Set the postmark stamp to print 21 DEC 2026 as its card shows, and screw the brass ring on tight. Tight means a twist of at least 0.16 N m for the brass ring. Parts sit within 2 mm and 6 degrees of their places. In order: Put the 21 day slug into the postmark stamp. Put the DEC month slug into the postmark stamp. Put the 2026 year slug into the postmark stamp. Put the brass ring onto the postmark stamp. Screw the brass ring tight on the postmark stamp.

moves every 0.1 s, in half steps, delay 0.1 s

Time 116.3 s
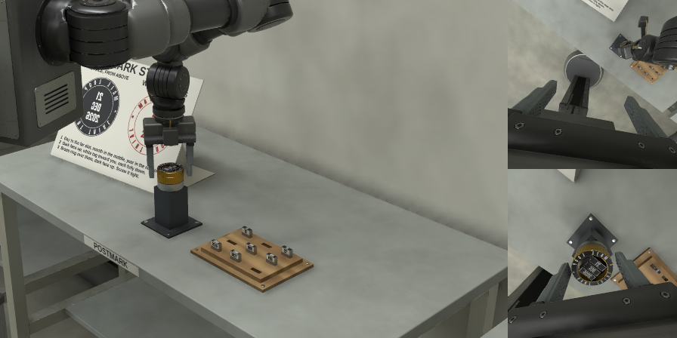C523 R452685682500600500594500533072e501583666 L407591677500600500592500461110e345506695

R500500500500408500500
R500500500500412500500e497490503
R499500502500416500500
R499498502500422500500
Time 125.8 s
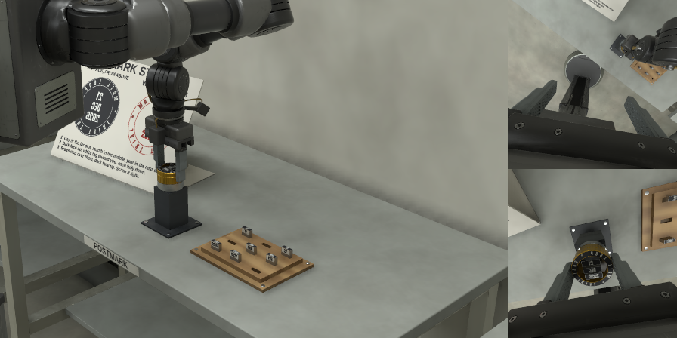C523 R452685682500600500571500430059e502586665 L407591677500600500592500461110e345506695

R501496498500502500521
hold
hold
R500498500
hold
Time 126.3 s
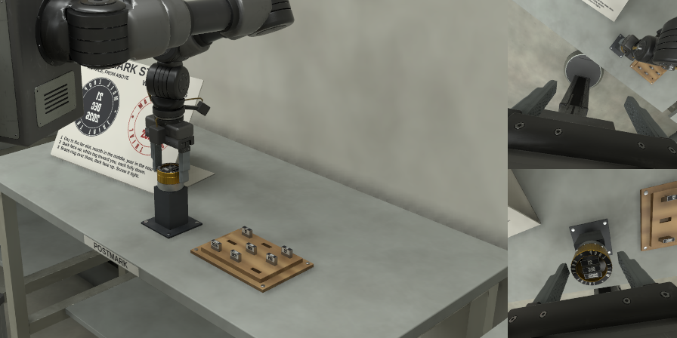C523 R452685682500600500571500429080e502586664 L407591677500600500592500461110e345506695

hold
R500494500500500500503
R500484500
R500470500500500500506
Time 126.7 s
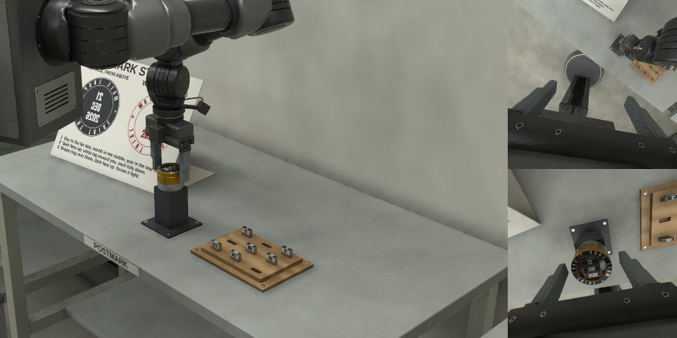C523 R452683682500600500571500429083e502585664 L407591677500600500592500461110e345506695

R500458500
R502450499500500500506
R504444499
R507442498498500499507
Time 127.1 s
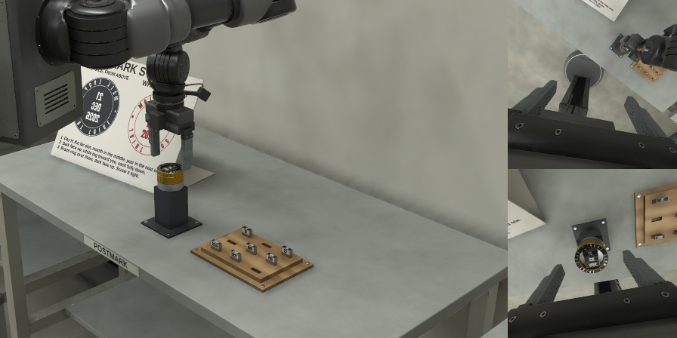C523 R453674682500600501571500429095e503577663 L407591677500600500592500461110e345506695

R510440494
R512444495500500500505
R512448495e510454478
R512458493500500500503e508458479
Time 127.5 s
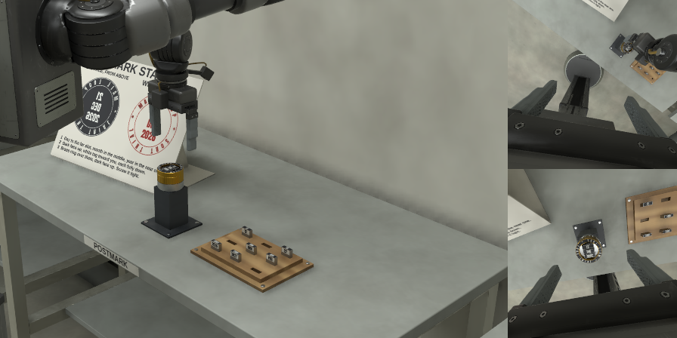C523 R455662681500600501571500429107e505568659 L407591677500600500592500461110e345506695

R510468494e507470483
R507480496
hold
hold
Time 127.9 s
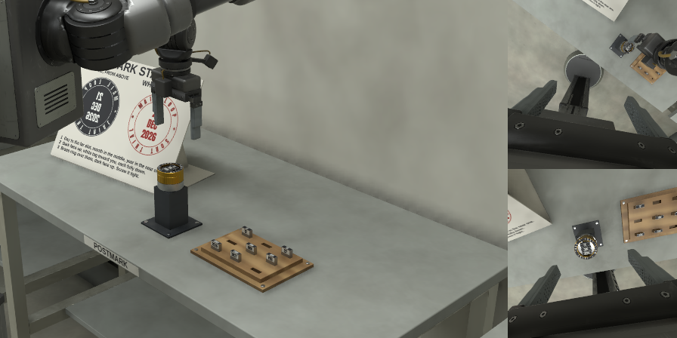C523 R457657680500600501571500429110e506564656 L407591677500600500592500461110e345506695

hold
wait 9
R500498500
hold
hold
